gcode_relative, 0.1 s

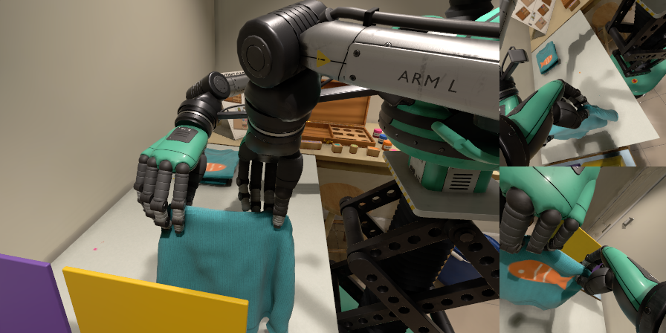R 459 329 197, 2 37 -93, -3 93 37, 2, tips 18 42 122, 23 60 126, 5 59 125, -13 52 122, -27 54 109. L 321 310 216, -5 25 -97, -18 95 26, 1, tips 16 -42 123, 23 -58 126, 5 -57 126, -13 -51 122, -28 -52 109. Base. Camera 307 592 438, 17 -87 -47, -98 -22 5

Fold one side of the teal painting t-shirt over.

T1 G91 G1 X0.3 Y-20.7 Z-6.0 A0.1 B-0.1 C0.3 S0.0
T2 G91 G1 X0.6 Y-21.9 Z-6.6 A0.0 B0.0 C0.2 S0.0
